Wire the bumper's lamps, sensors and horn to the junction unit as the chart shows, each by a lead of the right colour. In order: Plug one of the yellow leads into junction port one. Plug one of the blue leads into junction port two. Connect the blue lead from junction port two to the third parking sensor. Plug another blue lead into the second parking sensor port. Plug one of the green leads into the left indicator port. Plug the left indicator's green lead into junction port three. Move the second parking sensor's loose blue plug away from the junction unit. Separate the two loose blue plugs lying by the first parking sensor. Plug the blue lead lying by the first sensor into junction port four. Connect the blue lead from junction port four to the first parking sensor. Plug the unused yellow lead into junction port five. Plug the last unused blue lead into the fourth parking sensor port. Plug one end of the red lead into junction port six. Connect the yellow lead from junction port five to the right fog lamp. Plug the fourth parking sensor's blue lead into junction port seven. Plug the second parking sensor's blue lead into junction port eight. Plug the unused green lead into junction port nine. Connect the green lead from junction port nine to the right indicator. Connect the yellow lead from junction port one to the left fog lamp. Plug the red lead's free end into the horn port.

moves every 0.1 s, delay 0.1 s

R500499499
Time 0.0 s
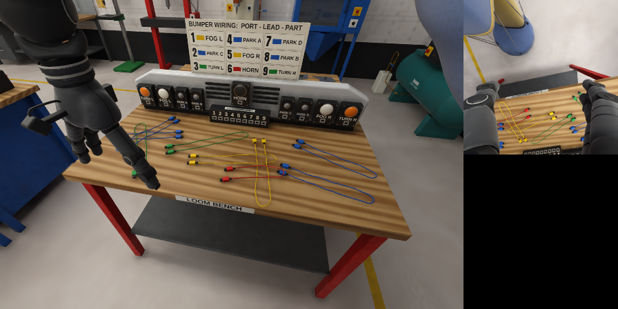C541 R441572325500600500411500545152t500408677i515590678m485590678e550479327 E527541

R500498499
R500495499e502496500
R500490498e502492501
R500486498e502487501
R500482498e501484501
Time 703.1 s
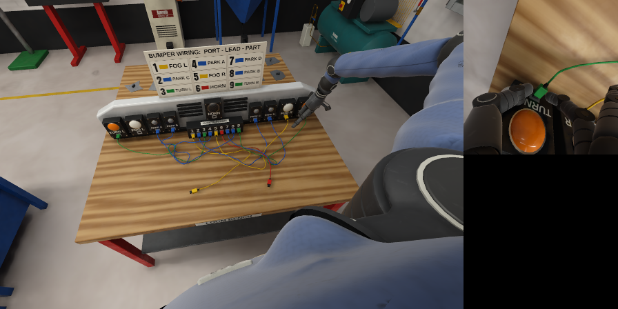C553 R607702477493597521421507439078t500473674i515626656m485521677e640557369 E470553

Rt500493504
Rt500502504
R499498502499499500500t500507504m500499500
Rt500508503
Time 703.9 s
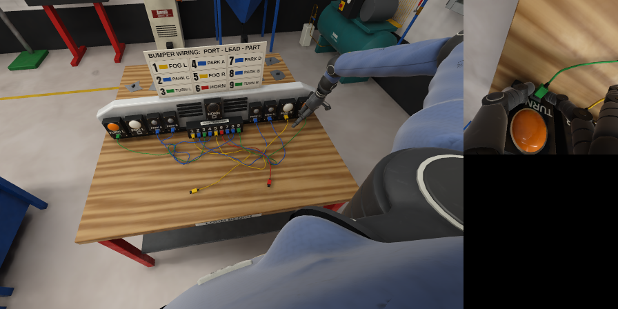C553 R607702477493598521421507440071t500478680i515626656m485519678e640557368 E470553

R502496486500496498500t500491498
R503502487501494498500t500496500
R501505490501492497500t500501500
R500505493501491496500m500501500e494500506
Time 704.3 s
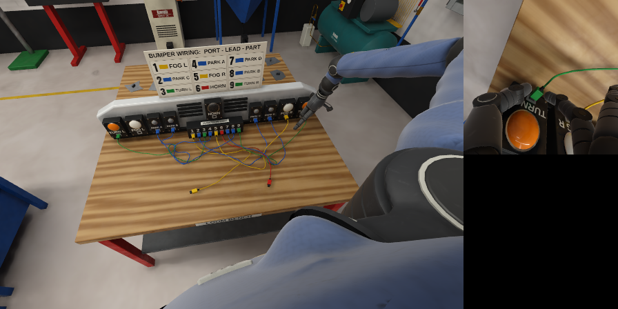C553 R608701472494598521424509435078t500471676i515626656m485518678e643556366 E470553

R499504494502490496500t500502500
R499503495502492497500
R500501495501496498500t500501500
R500499497
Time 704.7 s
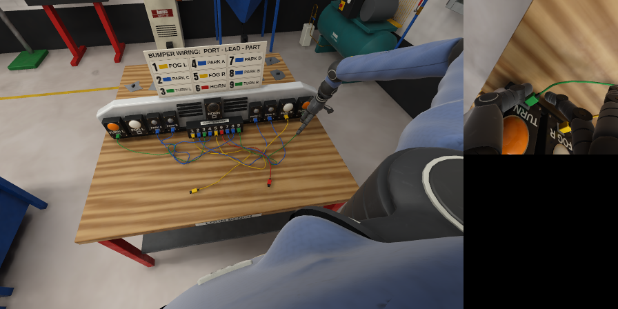C553 R608704470496597523434515426076t500473677i515626656m485519678e644555365 E470553

hold
hold
Rt500511501m500492500
hold
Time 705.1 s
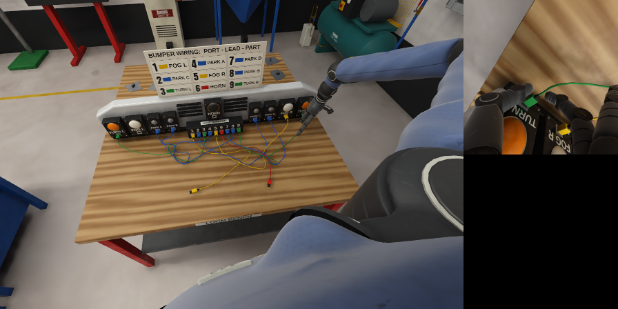C553 R608704470497597523435515426075t500474677i515626656m485519678e643555365 E470553

Rt500512500
Rt500507499
hold
hold
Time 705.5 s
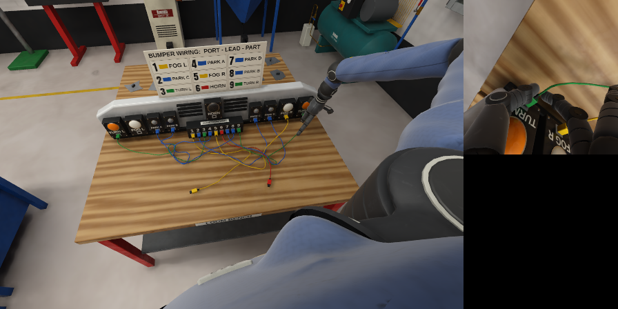C553 R608704470497597523435515426059t500487677i515626656m485512678e643555365 E470553

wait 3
R500497500i500501499
R500497501
R500497502
R501497503
R500496508
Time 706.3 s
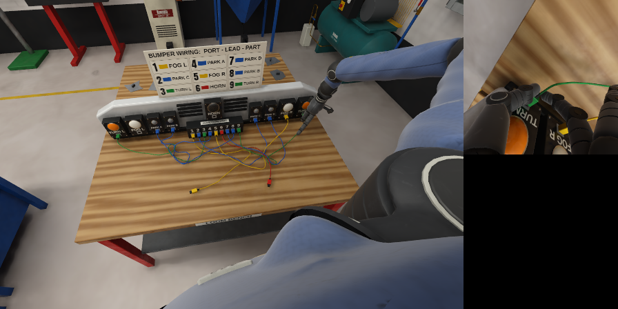C553 R608704471497597523435515426058t500488676i515625657m485512678e643556366 E470553

R499496512m500498500
R497497510t500496502m500497499
Rt500492503m500494498
Rt500489504m500492497
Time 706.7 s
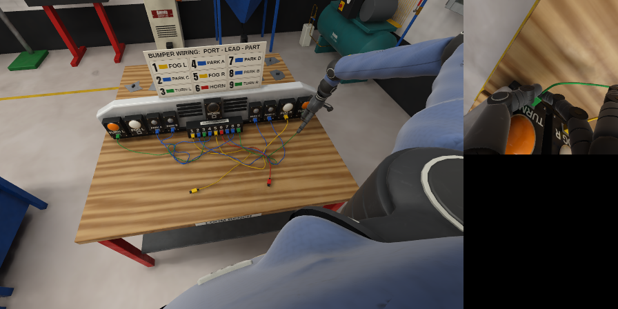C553 R609704474497597522435515426055t500491675i515625657m485513679e640556368 E470553

Rt500486505m500490496
R497497503t500484506i500502498m500489496
R498497496t500484506m500489496
R500495488t500495502m500488495
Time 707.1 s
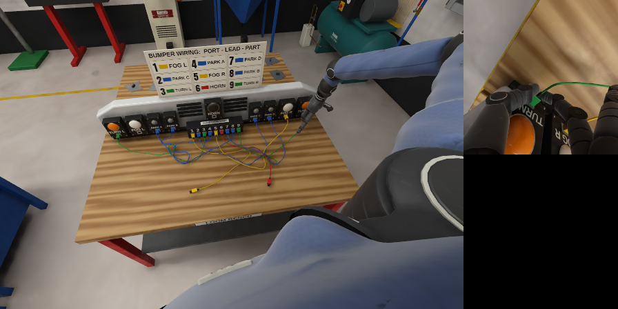C552 R609704474497597522435515426064t500482679i515625657m485512678e640556369 E470553

R500484484500499501500t500507497
R496474483500498501500t500511496m500496497
R481479477500494501500t500510496m500504501
R464491472500490500500t500506498m500508504
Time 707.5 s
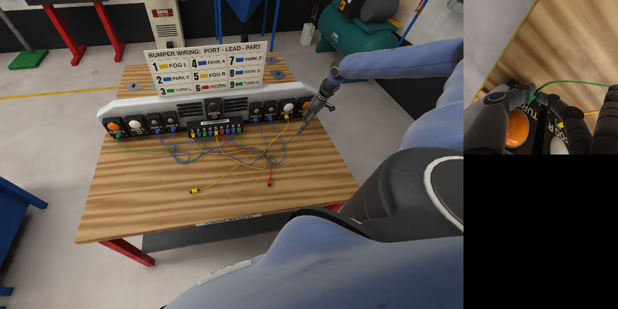C553 R608699468496597523436515425059t500482679i515625657m485501674e647554362 E470553

R453500468500487500500m500508504e500499500
R449503467499486501500e497499503
R449502466499486501500e496500504
R450502465499486501500e496501504
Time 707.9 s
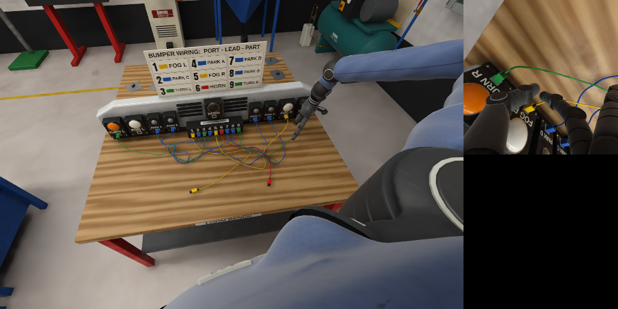C553 R590697457491597522450515415057t500487677i515625657m485509678e649553360 E470553

R451502465499485501500m500501500e493502507
R451503465499485501500e491503509
R450502465500486501500e489502511
R449503465499486501500e486501514
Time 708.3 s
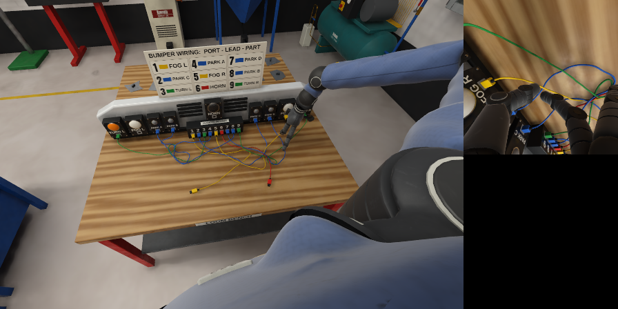C553 R569699442487597519469514406058t500487677i515625657m485510678e647554362 E470553

R450502466499486501500e486502514
R450502466499486501500e484504515
R451502465499486501500e481502517
R451502466499486501500e478501519
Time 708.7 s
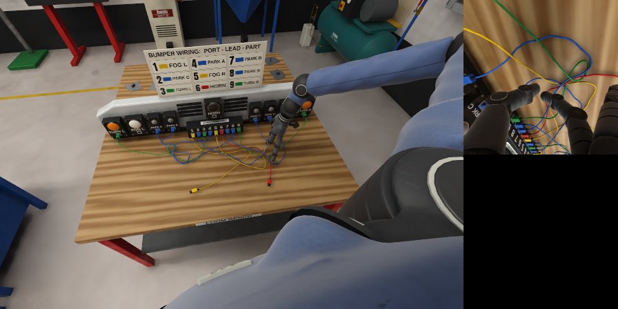C553 R548700427483597515489513401058t500487677i515625657m485510678e641554368 E470553

R450502466499486501500e476503520
R449503465499485501500e474507520
R450502466499485501500e470506521
R450502466499486501500e468504522
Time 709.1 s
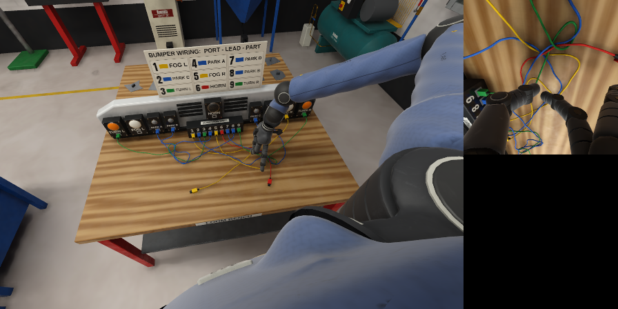C553 R527702413479597510510512401058t500487677i515625657m485510678e630555377 E470553

R450502466499486501500e465506522
R450502466499486501500e463508521
R450502466499486501500e460507521
R450502465499486500500e457508521
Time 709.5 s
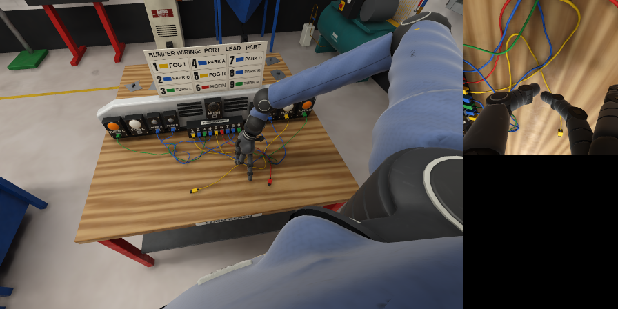C553 R505704399477597504531511405058t500487677i515625657m485510678e615557387 E470553

R450503465499486500500e455509520
R450502466500486501500e453508518
R450502466500486501500e451507517
R451502465499486500500
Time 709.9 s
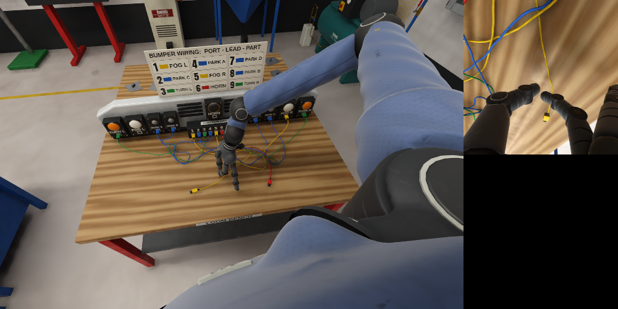C553 R484706384476597498549510414058t500487677i515625657m485510678e595561396 E470553

R452502467499486500500
R455502469499487500500e451508510
R465502475499490500500e460505507
R475500483500493500500
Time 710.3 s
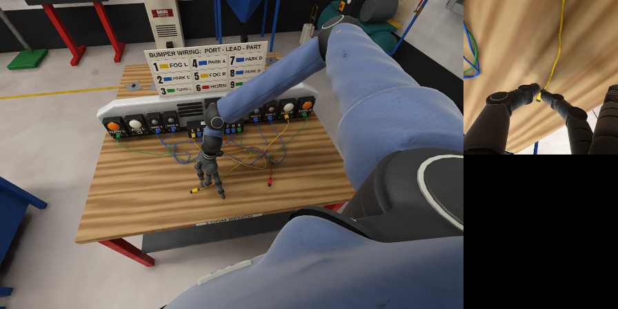C553 R464707370477597492566509425058t500487677i515625657m485510678e572564402 E470553

R488499491
R496498496
hold
hold
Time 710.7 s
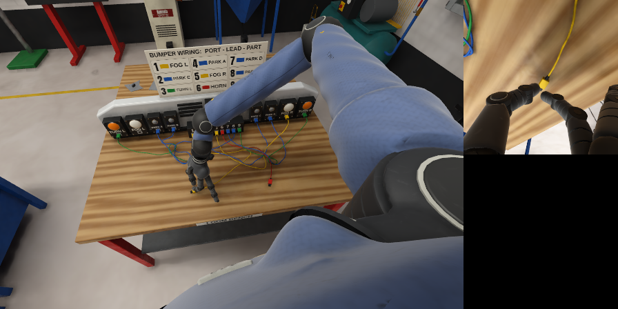C553 R458708366478597491571509430058t500487677i515625657m485510678e564565403 E470553

hold
hold
R499500499
R499500499
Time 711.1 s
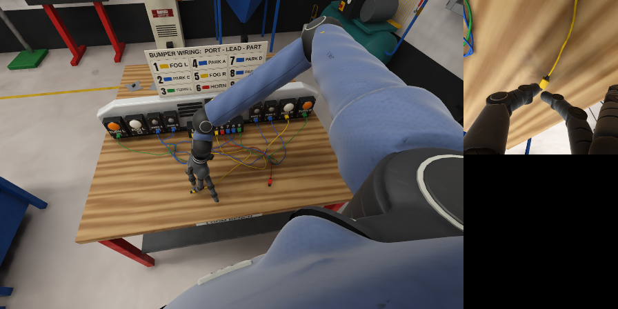C553 R458708366478597491570509430058t500487677i515625657m485510678e564565403 E470553

hold
hold
Rt500489500m500508500
hold
Rt500490500m500509500
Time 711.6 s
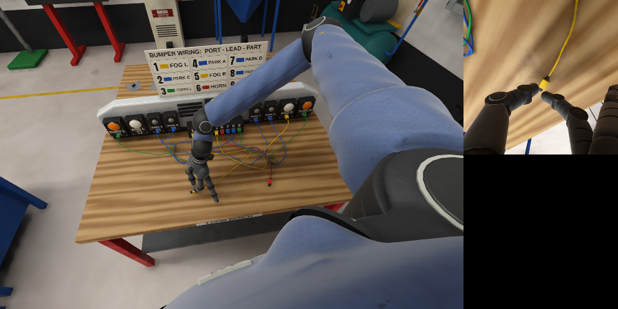C553 R458708366478597491570509430064t500483677i515625657m485514678e564565403 E470553

Rm500507500
hold
hold
hold
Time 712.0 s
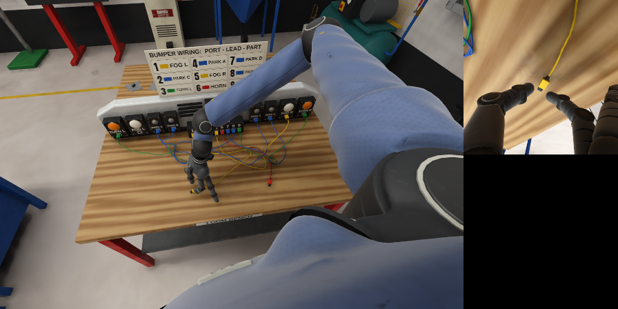C553 R458708366478597491570509430075t500476677i515625657m485522678e564565403 E470553

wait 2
R502505496
R504511495500499500500
R504514496
R502513498
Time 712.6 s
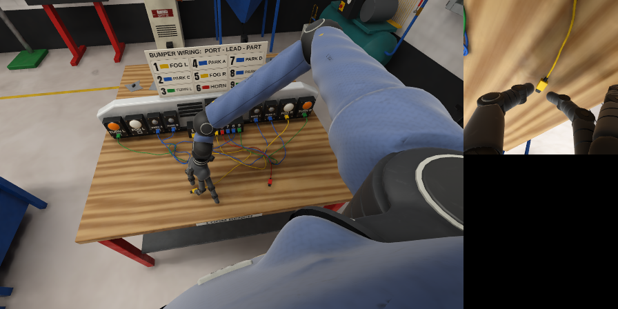C553 R459711365478597490571509430075t500476677i515625657m485522678e564567403 E470553

R500510498
R499507499
hold
R500500498
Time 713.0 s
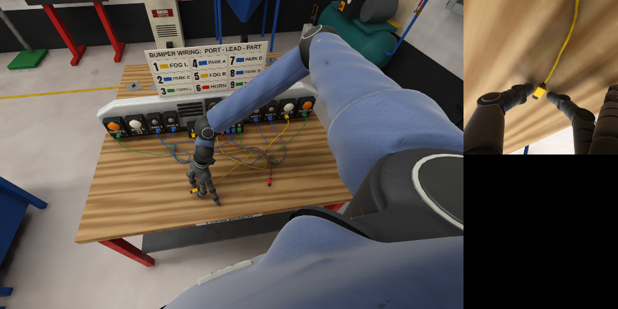C553 R459715365478597490571509430075t500476677i515625657m485522678e564570402 E470553

hold
hold
Rt500508500m500499500
Rm500492500
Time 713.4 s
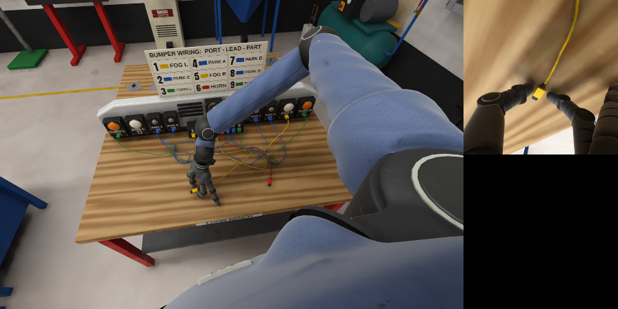C553 R459716365478597490571509430075t500476677i515625657m485522678e564570402 E470553

Rt500508499
Rt500509499m500494500
Rt500509498m500495500
Rt500510498m500493499
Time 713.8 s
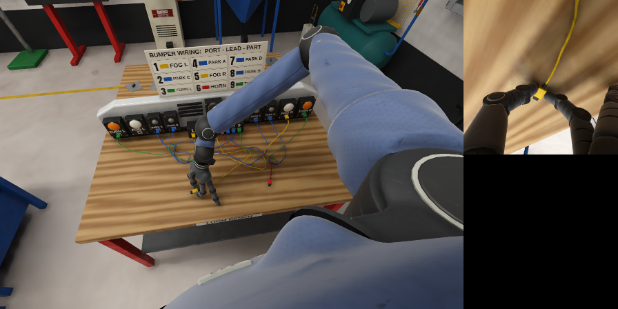C553 R459716365478597490571509430065t500484677i515625657m485518679e564570402 E470553

Rt500508497m500490498
Rt500506497m500486496
Rt500504497m500485495
Rt500503496m500484493
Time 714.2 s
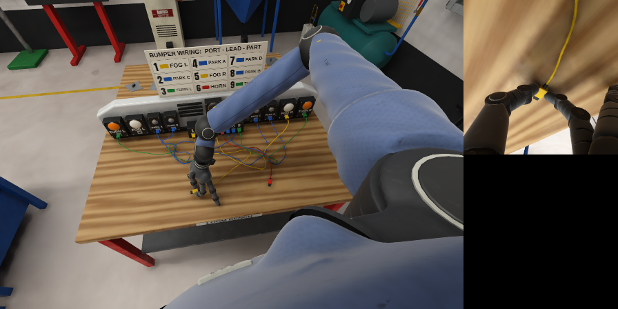C553 R459716365478597490571509430063t500485677i515625657m485517679e564570402 E470553

Rt500503496
hold
hold
R499490499
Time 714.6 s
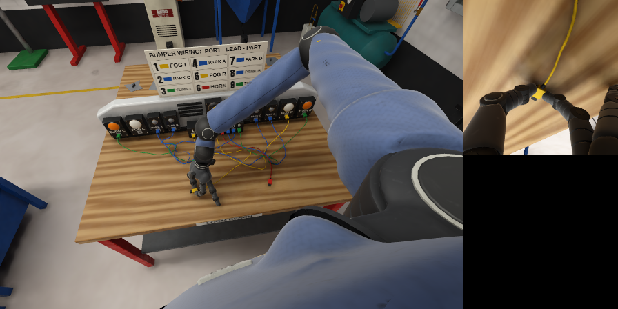C553 R459716365478597490571509430065t500481676i515625657m485513677e564570402 E470553

R500480498
R500474498e505482502
R499476499
R499484499500500500500
